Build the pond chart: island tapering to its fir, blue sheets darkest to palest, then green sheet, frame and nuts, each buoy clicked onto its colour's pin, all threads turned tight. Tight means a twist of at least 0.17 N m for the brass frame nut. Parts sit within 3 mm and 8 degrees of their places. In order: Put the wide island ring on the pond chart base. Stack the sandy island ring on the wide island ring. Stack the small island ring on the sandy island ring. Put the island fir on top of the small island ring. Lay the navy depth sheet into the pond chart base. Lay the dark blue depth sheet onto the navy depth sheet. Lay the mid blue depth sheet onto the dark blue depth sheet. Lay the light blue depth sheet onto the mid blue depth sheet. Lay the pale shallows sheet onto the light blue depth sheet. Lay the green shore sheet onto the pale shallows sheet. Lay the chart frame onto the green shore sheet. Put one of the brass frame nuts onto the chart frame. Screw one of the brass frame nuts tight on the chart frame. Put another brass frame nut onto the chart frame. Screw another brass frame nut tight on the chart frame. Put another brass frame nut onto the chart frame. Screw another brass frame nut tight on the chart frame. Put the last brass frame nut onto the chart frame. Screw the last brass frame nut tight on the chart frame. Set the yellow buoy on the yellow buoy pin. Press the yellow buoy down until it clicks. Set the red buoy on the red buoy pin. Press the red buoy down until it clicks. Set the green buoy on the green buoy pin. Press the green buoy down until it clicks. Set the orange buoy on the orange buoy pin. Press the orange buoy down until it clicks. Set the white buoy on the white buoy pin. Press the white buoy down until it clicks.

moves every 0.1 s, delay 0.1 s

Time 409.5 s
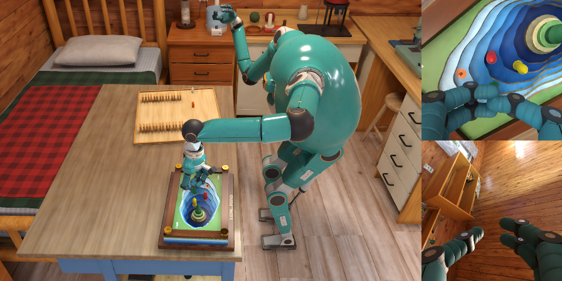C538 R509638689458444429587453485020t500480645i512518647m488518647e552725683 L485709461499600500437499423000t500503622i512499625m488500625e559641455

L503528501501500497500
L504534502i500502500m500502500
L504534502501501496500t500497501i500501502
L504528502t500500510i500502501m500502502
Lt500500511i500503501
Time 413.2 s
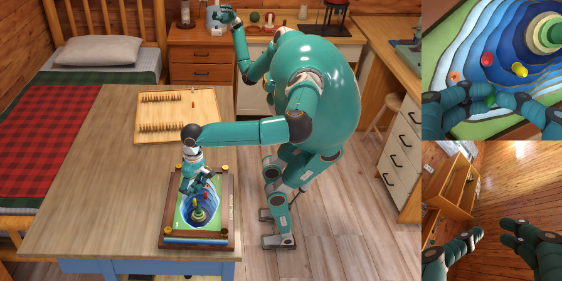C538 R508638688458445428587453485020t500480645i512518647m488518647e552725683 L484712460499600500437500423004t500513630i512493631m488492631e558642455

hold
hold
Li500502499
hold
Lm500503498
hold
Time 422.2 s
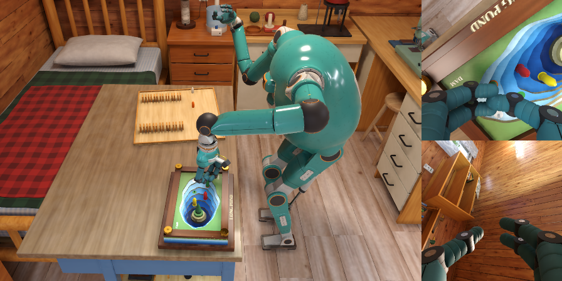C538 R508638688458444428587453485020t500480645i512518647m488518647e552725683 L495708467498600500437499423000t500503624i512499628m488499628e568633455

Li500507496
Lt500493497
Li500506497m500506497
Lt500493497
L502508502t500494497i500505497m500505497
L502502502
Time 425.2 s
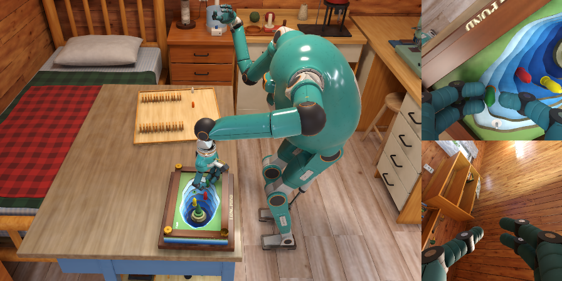C538 R508638688458445428587453485020t500480645i512518647m488518647e552725683 L495711466500600500437500423015t500517629i512484631m488485631e566635455

Lt500498500i500503500m500503500
Lt500496500i500505500m500505500
Lt500496500i500505500m500505500
Lt500496500i500505500m500505500
Lt500496500i500505500m500505500
Li500505500m500505500
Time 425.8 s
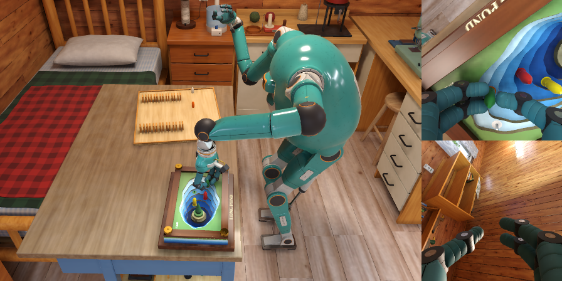C538 R508638688458445428587453485020t500480645i512518647m488518647e552725683 L495712466500600500437500423006t500512629i512490631m488490631e566635455

Lt500501500i500503500m500501500
Lt500499498i500501499m500502498
Lt500497497i500501498m500503497
hold
Lt500496499i500502499
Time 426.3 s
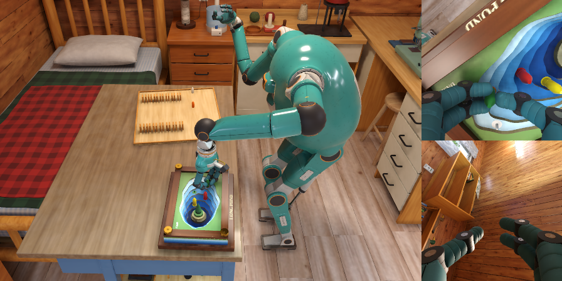C538 R508638688458445428587453485020t500480645i512518647m488518647e552725683 L495712466500600500437500423002t500512629i512493630m488492631e566635455

Lm500503499
hold
L500499500
hold
L500499500
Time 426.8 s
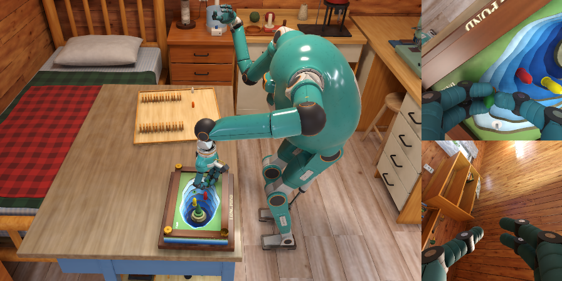C538 R508638688458445428587453485020t500480645i512518647m488518647e552725683 L495712466500600500437500423001t500510629i512493630m488492631e566635455

L500499500
hold
hold
L500496500
L499491500
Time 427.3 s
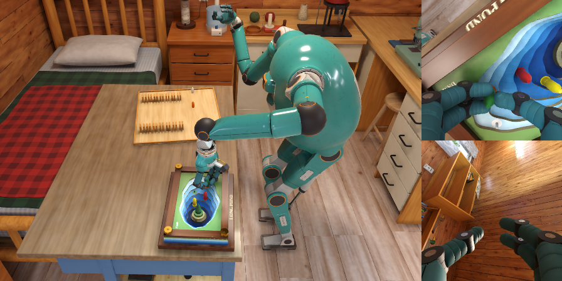C538 R508638688458445428587453485020t500480645i512518647m488518647e552725683 L495711466500600500437500423001t500510629i512493630m488492631e567635455

L495489499
L489489498
L478491496
L469493495
L470495496e473516504
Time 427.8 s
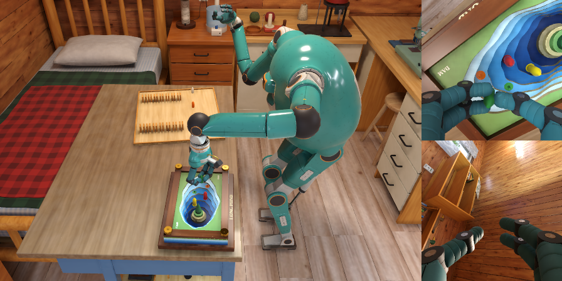C538 R508638688458445428587453485020t500480645i512518647m488518647e552725683 L488705465500600500437501423001t500510629i512493630m488492631e563638455

L478497497e480510504
L488497499
L497500499499500500500
hold
hold
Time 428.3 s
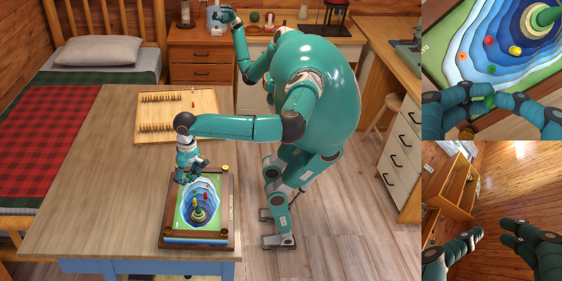C538 R508638688458445428587453485020t500480645i512518647m488518647e553725682 L480704464501600500437500423001t500510629i512493630m488492631e554643456

Lt500497498i500503499m500505498
L502501499
L503503498
L503504497501500500500
L503505497
L503504497
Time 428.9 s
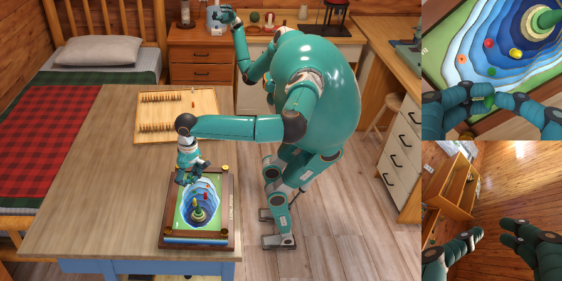C538 R508638688458445428587453485020t500480645i512518647m488518647e553725683 L481705463500600500437501423000t500510629i512493630m488493631e555643456

L503504497
L503504497501500499500
L503504497
L503505497
L503505498
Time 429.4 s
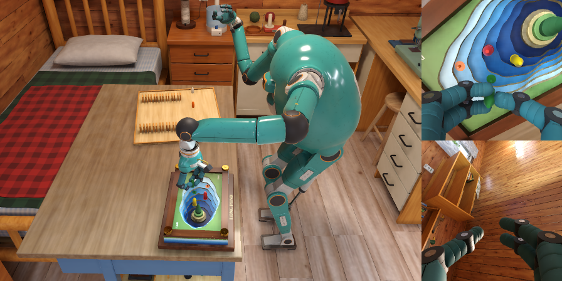C538 R508638688458445428587453485020t500480645i512518647m488518647e552725683 L483708461501600502437502423000t500510629i512493630m488493631e556643456

L502504498
L502504498
L502505498
L502505499501500499500
L501505499
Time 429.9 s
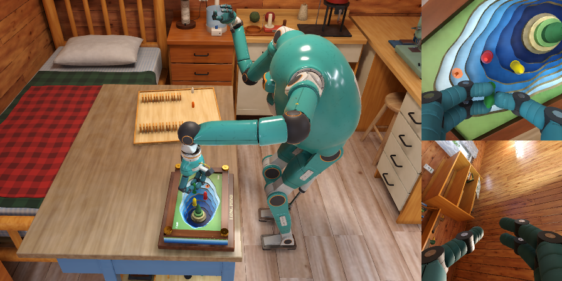C538 R508638688458445428587453485020t500480645i512518647m488518647e552725683 L484710460501600502437502423000t500510629i512493630m488493631e557643455

L500506500500500500500
L500506500
L500504500
hold
hold
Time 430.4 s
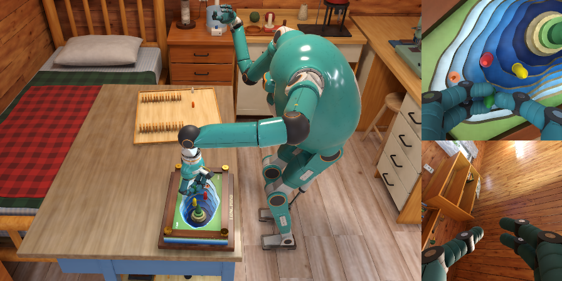C538 R508638688458445428587453485020t500480645i512518647m488518647e552725683 L484713460502600502437503423000t500510629i512493631m488493631e557644455

Lm500503498
L500501500t500500499i500498499m500499499
Lt500504500i500493500m500494500
Lt500506501i500491500m500492500
Lt500506501i500492501m500493500
hold
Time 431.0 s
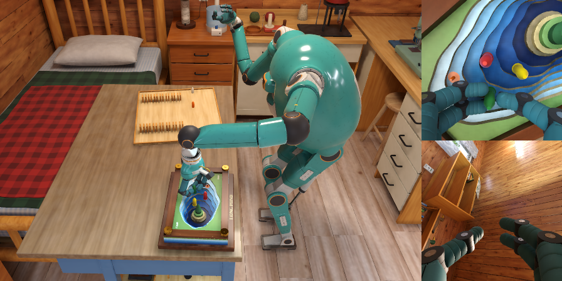C538 R508638688458445428587453485020t500480645i512518647m488518647e553725682 L484713460502600502437503423011t500515629i512487630m488487630e557644455

Lt500501500i500499500
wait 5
L500497500
L500490500
L500484501
L502483503499500502500
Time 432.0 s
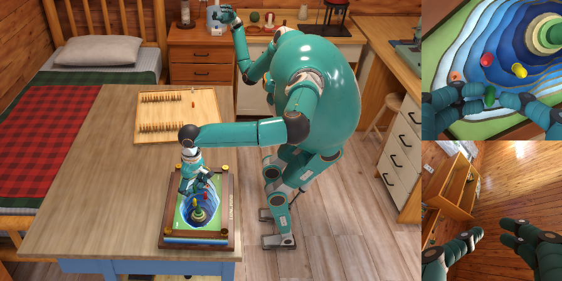C538 R508638688458445428587453485020t500480645i512518647m488518647e552725683 L484711460502600502437503423016t500517629i512484631m488484630e557643455

L504487505498500502500
L503493503
hold
hold
Lt500494500i500505500m500505500
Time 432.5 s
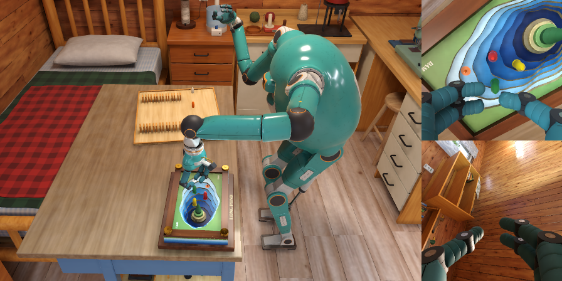C538 R508638688458445428587453485020t500480645i512518647m488518647e553725683 L485706461500600500437500423016t500517629i512484631m488484630e559640455

hold
Li500505500
Lt500497500i500505500m500505500
Lt500497500i500505500m500505500
Lt500497500i500505500m500505500
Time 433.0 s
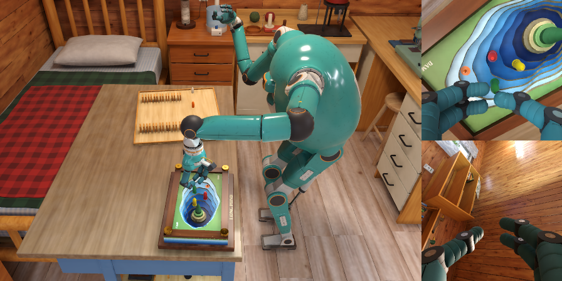C538 R508638688458445428587453485020t500480645i512518647m488518647e552725683 L485706461500600500437500423004t500511629i512490631m488489630e559640455

Lt500496500i500504500m500505500
Lt500500499i500501500m500501500
L500501500t500496497i500504498m500504498
L500505500t500491493i500508495m500507495
L500508500t500486491i500512493m500511493
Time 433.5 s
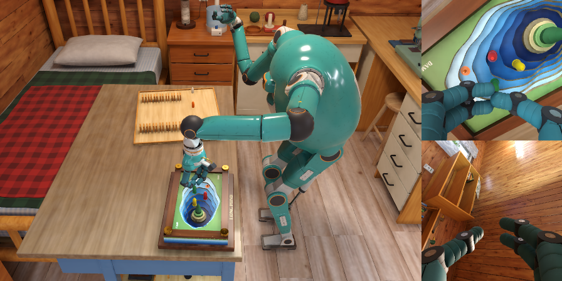C538 R508638688458445428587453485020t500480645i512518647m488518647e552725683 L485706461500600500437500423000t500506628i512496630m488496630e559640455

L500509500t500489493i500509494m500509495
L500509500t500494497i500506497m500506498
L501510500t500498500i500503499m500502500
L501512500500500500500t500497499i500504498m500504498
Lt500492495i500508495m500508495
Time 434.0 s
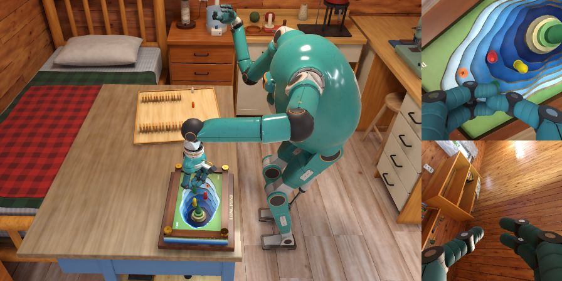C538 R509638688458444428587453485020t500480645i512518647m488518647e553725682 L485709462499600500437499423000t500502625i512499628m488498628e559641455

L501511500m500507496
Lt500493496i500507496
hold
L501507500i500506497m500506497
L501499500t500494497
L501490504t500495497i500504497m500504497
L499484514t500502500i500497500m500497500
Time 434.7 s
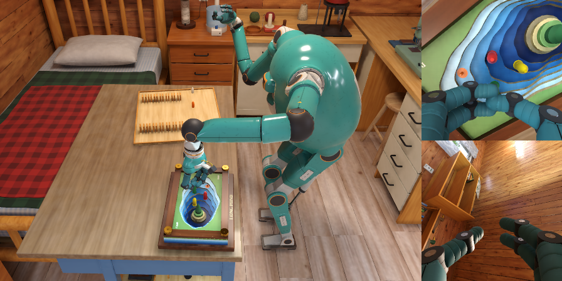C538 R508638688457445428587453485020t500480645i512518647m488518647e553725683 L485709462499600500437500423000t500503625i512499627m488498627e559641455

L497485529t500512503i500487503m500488503
L496494546t500517505i500484504m500484504
L495500556t500514504i500486503m500487503
L494502560i500493501m500493501
L495503561t500501500i500498500m500498500
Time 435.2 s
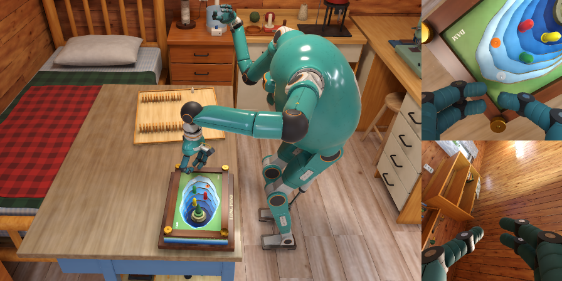C538 R508638688458445428587453485020t500480645i512518647m488518647e552725683 L484704480500600500437500423016t500517629i512485631m488485631e554643456

L496503562e469514512
L496503561500500500500i500501500m500501500
L496503561t500499500
L496504562i500501500
L497504561t500499500i500501500m500501500
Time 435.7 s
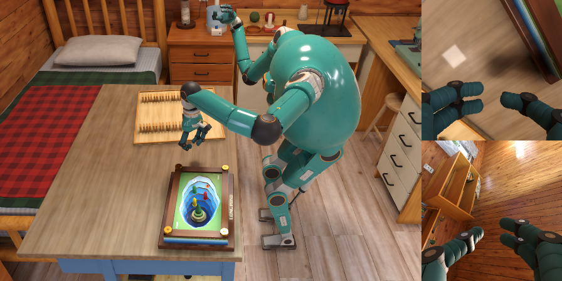C538 R508638688458444428587453485020t500480645i512518647m488518647e552725683 L481705514500600500437500423018t500518629i512483631m488483631e537652464

L497504561
L497503560t500499501i500501500m500501500
L497504562
L497504562t500499500e468506544
L498504561
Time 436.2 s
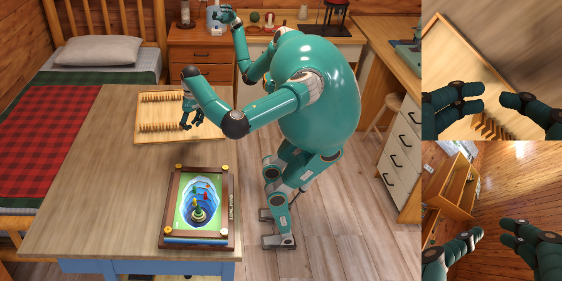C538 R508638688458445428587453485020t500480645i512518647m488518647e552725683 L479707547500600500437500423016t500517630i512484631m488484631e516660483

L498503561
L498504561
L497504561
L498503559
L498503556
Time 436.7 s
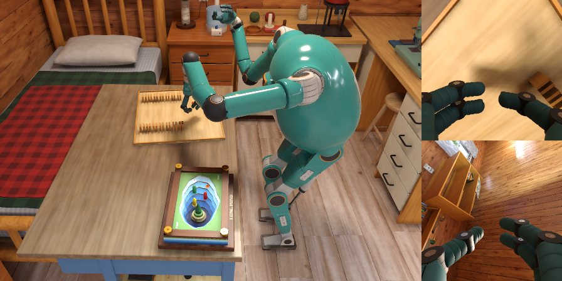C538 R508638688458445428587453485020t500480645i512518647m488518647e552725683 L478709581500600500437500423015t500516629i512484631m488484631e503662511

L498503549
L499502535
L500501521
L500500509
hold
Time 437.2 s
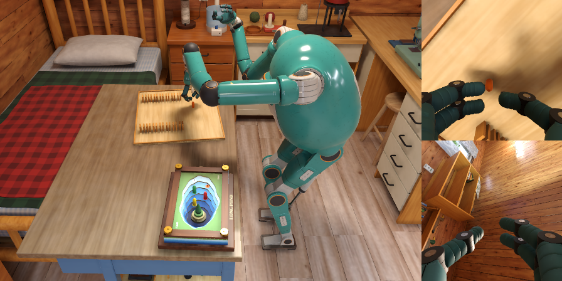C538 R508638688458444428587453485020t500480645i512518647m488518647e552725683 L477710603500600500437500423015t500516629i512484631m488484631e500662533

hold
L499507500
L498514500
L499518499
L500517499
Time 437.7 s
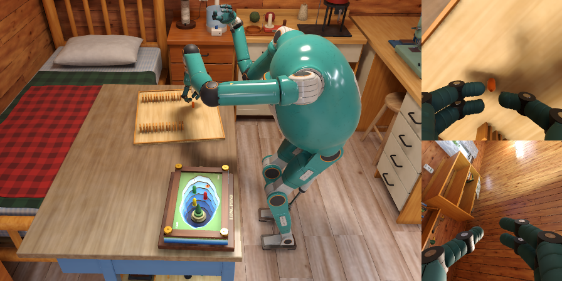C538 R508638688458445428587453485020t500480645i512518647m488518647e552725683 L477713604500600500437500423015t500516629i512484631m488484631e500663533

L500514500
L500510500
L500505500
hold
hold
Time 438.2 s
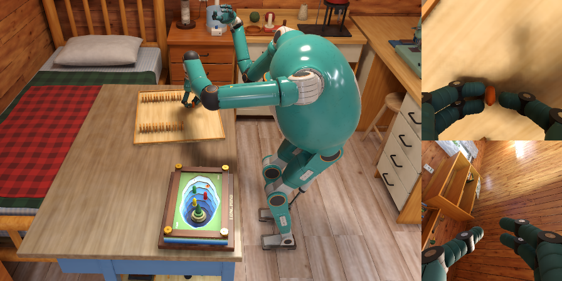C538 R508638688458445428587453485020t500480645i512518647m488518647e552725683 L477720604500600500437500423015t500516629i512484631m488484631e500667533

Lt500496500i500505500m500505500
L500501500
Lt500496500i500505500m500505500
Lt500497500i500505500m500505500
Lt500497500i500505500m500505500
Lt500499500i500505500m500505500
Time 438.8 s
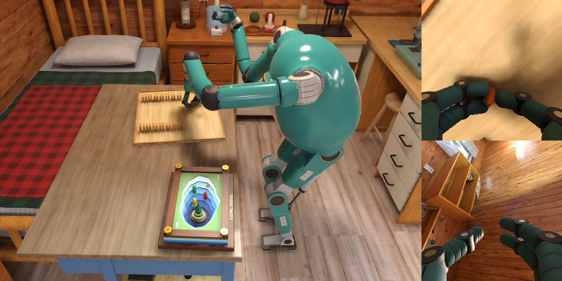C538 R508638688458445428587453485020t500480645i512518647m488518647e552725683 L477720604500600500437500423005t500512629i512490631m488490631e500667533

Lt500500499i500501499m500501499
Lt500498498i500502498m500501498
Lt500496498m500502498
hold
Li500503499m500503499
